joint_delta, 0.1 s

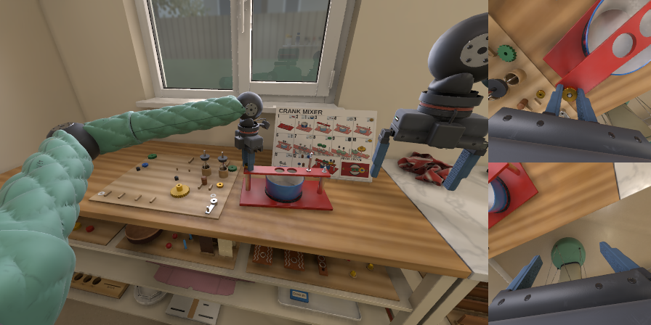R joints 114 49 -85 125 -64 99 -101, 556 -147 261, 0 0 -100, 0 -100 0, 110. L joints 95 53 -83 112 96 -98 -159, 715 246 121, 0 0 -100, -62 -78 0, 26. Torso joints 505. Base. Camera 147 34 462, 82 33 -48, 37 -93 0

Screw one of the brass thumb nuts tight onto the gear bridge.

L501500501499501498498490
